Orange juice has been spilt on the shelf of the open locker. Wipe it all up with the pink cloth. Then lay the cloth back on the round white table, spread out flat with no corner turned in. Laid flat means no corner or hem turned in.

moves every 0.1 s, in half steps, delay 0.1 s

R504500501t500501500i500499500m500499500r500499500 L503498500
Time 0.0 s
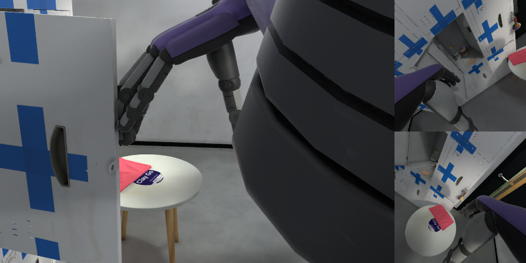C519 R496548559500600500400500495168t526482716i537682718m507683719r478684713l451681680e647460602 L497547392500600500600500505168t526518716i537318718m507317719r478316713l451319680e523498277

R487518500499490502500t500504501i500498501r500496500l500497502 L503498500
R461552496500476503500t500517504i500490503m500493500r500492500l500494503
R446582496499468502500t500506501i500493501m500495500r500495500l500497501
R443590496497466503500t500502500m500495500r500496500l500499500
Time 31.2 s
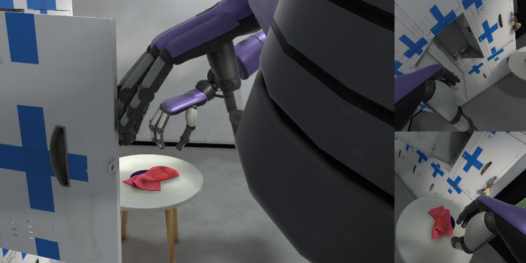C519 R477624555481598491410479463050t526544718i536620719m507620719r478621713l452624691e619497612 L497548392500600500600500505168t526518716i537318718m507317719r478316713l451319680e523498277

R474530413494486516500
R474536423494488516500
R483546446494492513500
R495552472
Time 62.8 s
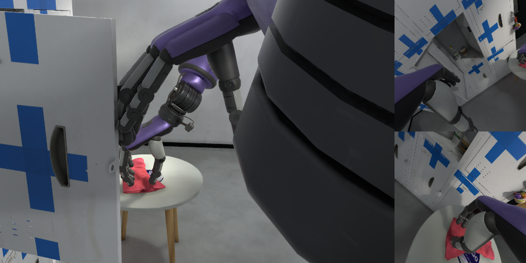C519 R456643516501600505401501487049t527544718i537620719m507619719r478621713l452624691e549477575 L497547392500600500600500505168t526518716i537318718m507317719r478316713l451319680e523498277

R498514521
R495506546497498503500
R494506563499498502500
R493506567t498500500
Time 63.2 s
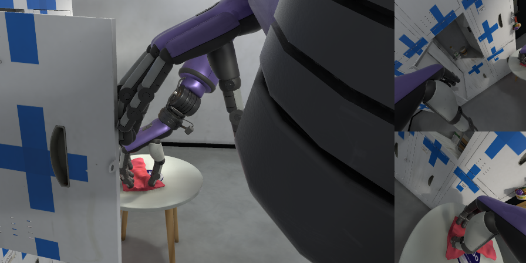C519 R454644523499600503401500485048t528545717i537619719m507619719r478621713l452624691e553480580 L497547392500600500600500505168t526518716i537318718m507317719r478316713l451319680e523498276

R493506567500498500500m500501500
R493506567
R494506569502498501500
R496506567502498501500
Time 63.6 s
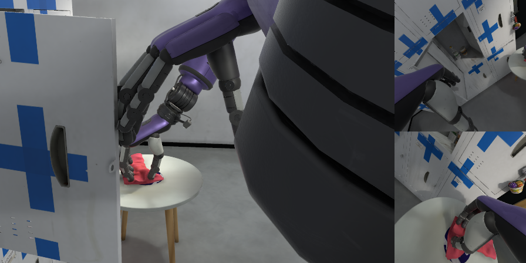C519 R452644535499600502401500483048t527545717i537619719m507620719r478621713l452624691e557479583 L497547392500600500600500505168t526518716i537318718m507317719r478316713l451319680e523498276

R496504567502494501500t498499501
R498506564502490501500
R501506564504484501500t497498501
R502506562504478501500
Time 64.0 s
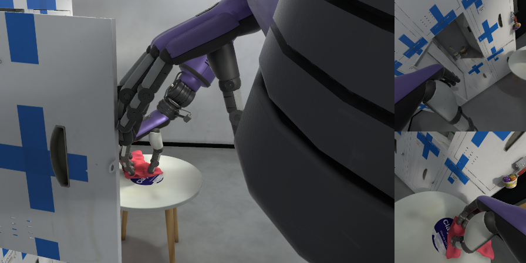C519 R451644548499600502403500475047t527546718i537620719m507620719r478621713l452624691e560478585 L497547392500600500600500505168t526518716i537318718m507317719r478316713l451319680e523498277

R505506559502474501500t497496500m499500500
R508506559502472501500
R511506559502472501500
R511506559502472501500e492540506
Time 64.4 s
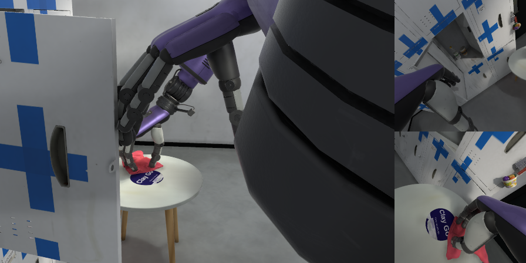C519 R451644559499600502411500454049t526545718i537620719m506620719r478621713l452624691e561479586 L497547392500600500600500505168t526518716i537318718m507317719r478316713l451319680e523498277

R512506557502472501500m501500500e492542506
R513506559502472501500
R516506558502470501500
R517506557502470501500
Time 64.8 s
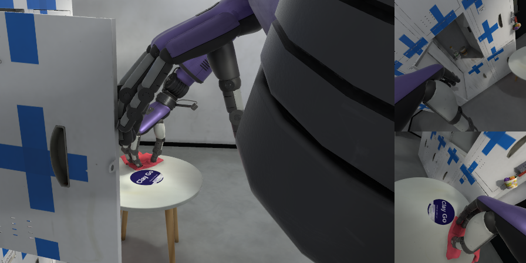C519 R453644569497600502424499435049t526545717i537620719m507620719r478621713l452624691e563485589 L497547392500600500600500505168t526518716i537318718m507317719r478316713l451319680e523498276

R517506557502470501500t499497501
R517506557501470498500t499496501
R515506544501478498500
Ri500499501
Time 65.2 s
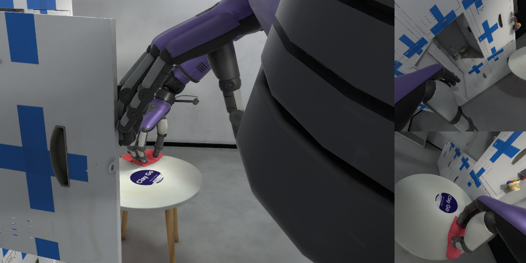C519 R455644579497600501440499420048t526545718i537620719m507620719r478621713l452624691e561491589 L497547392500600500600500505168t526518716i537318718m507317719r478316713l451319680e523498276

Rt499495501
Ri500499500
hold
hold
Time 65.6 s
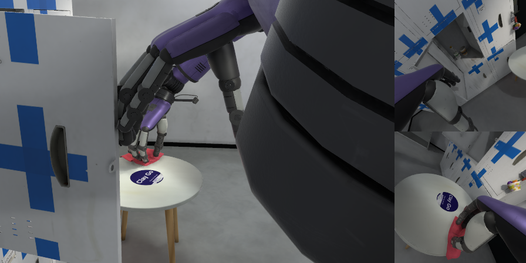C519 R455644579497600501440499420049t525545718i537619720m507620719r478621713l452624691e561491589 L497547392500600500600500505168t526518716i537318718m507317719r478316713l451319680e523498276

hold
Rt500495501
hold
hold
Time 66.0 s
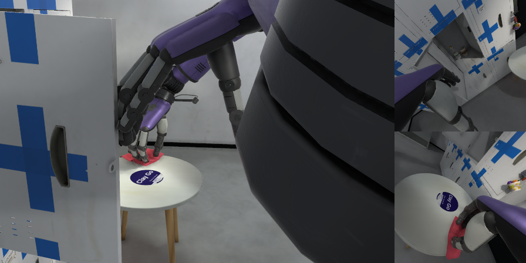C519 R455644579497600502440500420049t525544718i537619720m507620719r478621713l452624691e561491589 L497547392500600500600500505168t526518716i537318718m507317719r478316713l451319680e523498277

Rt501496500
Ri500500499
hold
hold
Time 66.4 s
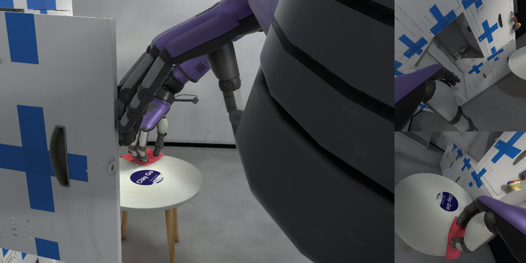C519 R455644579497600502440500420050t526543717i537619719m507620719r478621713l452624691e561491589 L497547392500600500600500505168t526518716i537318718m507317719r478316713l451319680e523498277

R510506485t501500500r500495500l500495500
R513506463500502500500t501505500i500498500m500499500
R516504450500504500500t502511498i500496499m500498499
R514504449t503514497i500495499m500497499
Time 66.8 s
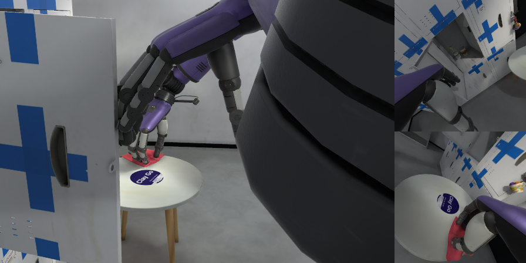C519 R456644573497600503438500422044t525547717i537616718m507618719r478616713l452619691e561487588 L497547392500600500600500505168t526518716i537318718m507317719r478316713l451319680e523498277

R513504451497502500500t502508499i500498500r500498500l500498500
R512502452497502500500t501500500i500501501
R513500451497502500500t500496502m500500501r500498500l500498500
R511502449497502500500i500503501r500498500l500498500
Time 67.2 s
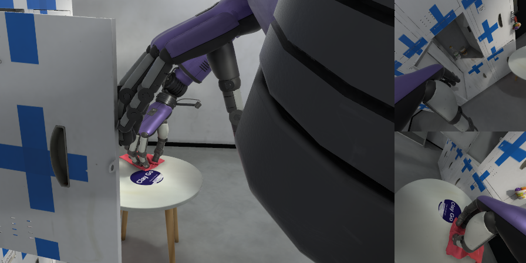C519 R458644562497600503435500424036t526552716i536612718m507616718r478614713l452617691e562484588 L497547392500600500600500505168t526518716i537318718m507317719r478316713l451319680e523498277

R511502449498504499500t501497501i500503501
R513502448498506499500i500502501r500498500l500498500
R514502446497508500500
R515504445497508500500
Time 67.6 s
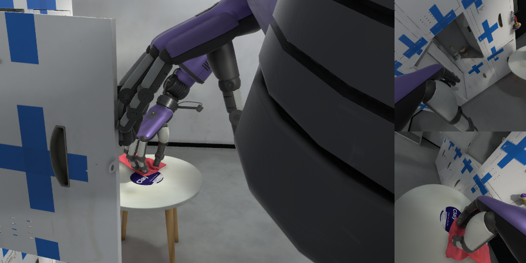C519 R459644551498600503431500428040t526549717i536613718m507616719r478611713l452615691e561480586 L497547392500600500600500505168t526518716i537318718m507317719r478316713l451319680e523498277

R515504442497510500500
R514504441497510500500t501499501
R515504442497512500500
R515504442499512502500
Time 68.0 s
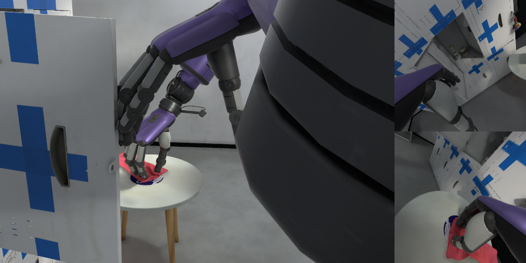C519 R461644539498600503424500435041t525547718i536614719m507616719r478611713l452615691e560477585 L497547392500600500600500505168t526518716i537318718m507317719r478316713l451319680e523498277

R516504440499510502500t502501500m500499501r500499500l500499500
R514504441497510500500
R514504441497512500500m500499500
R515504442497510500500i501501501
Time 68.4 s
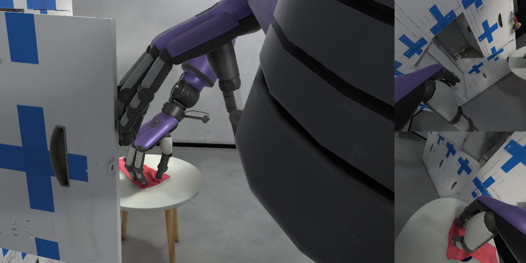C519 R463644526498600504418501443040t525548718i536614719m507615719r478610713l452614691e559476583 L497547392500600500600500505168t526518716i537318718m507317719r478316713l451319680e523498277

R515504442496510502500
R512504442496510502500t501501500l500499500
R512504442497512500500i500501500r500499500
R514504444497510500500
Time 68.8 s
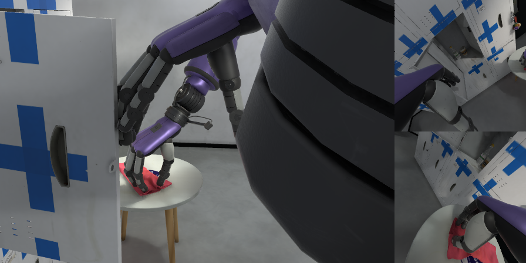C519 R465644513498600504413500451039t525548718i537613719m507615719r478610713l452613691e557479582 L497547392500600500600500505168t526518716i537318718m507317719r478316713l451319680e523498277

R510504464
R505504488497500500500m500499500
Rt501501500
R503504503
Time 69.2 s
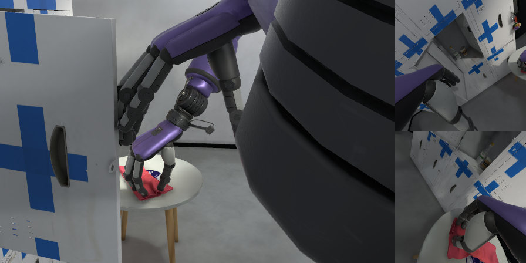C519 R466644508498600504411500454039t525549718i537613719m507614719r478609713l452613691e555480582 L497547392500600500600500505168t526518716i537318718m507317719r478316713l451319680e523498277

hold
hold
Rt501499500i500503501m500502500r500503500l500503500
R503502503t501498500i500504501m500504500r500507500l500507500
